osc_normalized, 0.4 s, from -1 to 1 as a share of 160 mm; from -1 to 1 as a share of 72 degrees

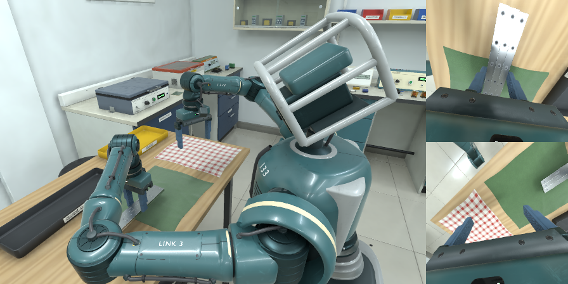R 423 -147 175, 0 1 -100, 44 90 1, 110. L 491 109 55, 0 -1 -100, 100 -2 0, 44. Base. Camera 29 546 578, 37 -81 -46, -91 -42 0

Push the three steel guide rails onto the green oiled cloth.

[0.285, -0.239, -0.135, 0.001, -0.001, -0.219, -0.06, 0.134, -0.526, 0.010, 0.000, 0.000, 0.000, 0.92, 0.000, 0.000, 0.000]
